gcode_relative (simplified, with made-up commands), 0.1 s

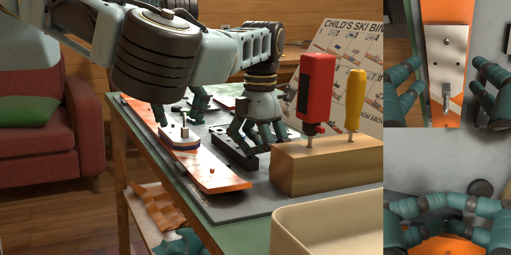R 459 -297 846, 0 0 -100, 26 -97 0, 0, tips 19 -6 108, 19 6 108, -19 7 108, -19 -8 108. L 355 -136 892, -1 -1 -100, 100 0 -1, 62, tips 19 39 131, 19 -40 131, -19 -39 131, -19 39 131. Base. Camera 89 -955 1140, 32 90 -30, 94 -34 0

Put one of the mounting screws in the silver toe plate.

T1 G91 G1 X0.3 Y0.4 Z4.4 A0.0 B0.0 C0.0 S0.3
T2 G91 G1 X-0.4 Y23.9 Z6.7 A0.0 B0.0 C0.0 S47.4
T2 M100 (middle) 0.0 -1.9 0.2
T2 M100 (ring) 0.0 1.0 0.1
